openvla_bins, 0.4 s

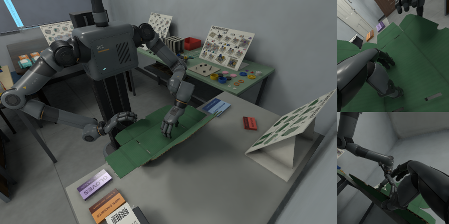R -188 56 918, 93 19 31, 34 -77 -54, 71, tips 17 2 123, 27 89 125, 6 89 125, -16 90 121. L 14 90 914, 6 78 63, 67 -49 55, 68, tips 17 -5 123, 27 -89 124, 6 -89 124, -16 -89 121. Base. Camera 1458, -4 -78 -62

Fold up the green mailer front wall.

142 113 98 128 127 129 159 128 129 128 128 128 128 128 128 128 128 128 128 128 128 128 128 128 128 195 128 128 128 128 128 128 128 128 128 128 128 128 128 128 128
